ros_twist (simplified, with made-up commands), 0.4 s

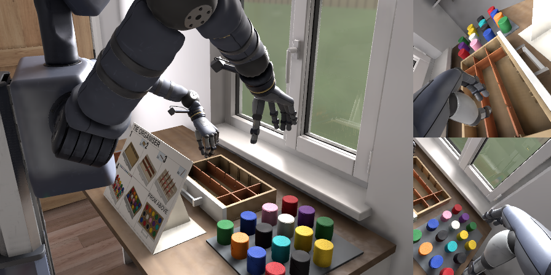R 491 -146 407, 0 0 -100, 87 50 0, 96, tips 15 -12 123, 21 106 124, 4 106 125, -13 107 122, -28 104 102. L 518 366 129, 1 -7 -100, -28 96 -7, 16, tips 15 -32 125, 24 -62 125, 6 -62 125, -10 -40 66, -21 -39 59. Camera 47 -913 753, 32 87 -38, 93 -36 -2

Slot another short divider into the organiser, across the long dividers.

right_twist: {linear: {x: 0.000, y: 0.000, z: 0.000}, angular: {x: 0.00, y: 0.00, z: 0.00}}
right_gripper: {position: 0.096}
right_thumb: {thumb_x: 0.000, thumb_y: 0.000, thumb_z: 0.000}
right_index: {index_x: 0.000, index_y: 0.000, index_z: 0.000}
right_middle: {middle_x: 0.000, middle_y: 0.000, middle_z: 0.000}
right_ring: {ring_x: 0.000, ring_y: 0.000, ring_z: 0.000}
right_little: {little_x: 0.000, little_y: 0.000, little_z: 0.000}
left_twist: {linear: {x: -0.078, y: 0.185, z: -0.002}, angular: {x: 0.03, y: -0.01, z: 0.00}}
left_gripper: {position: 0.016}
left_thumb: {thumb_x: 0.000, thumb_y: 0.000, thumb_z: 0.000}
left_index: {index_x: 0.000, index_y: 0.000, index_z: 0.000}
left_middle: {middle_x: 0.000, middle_y: 0.000, middle_z: 0.000}
left_ring: {ring_x: 0.000, ring_y: 0.000, ring_z: 0.000}
left_little: {little_x: 0.000, little_y: 0.000, little_z: 0.000}
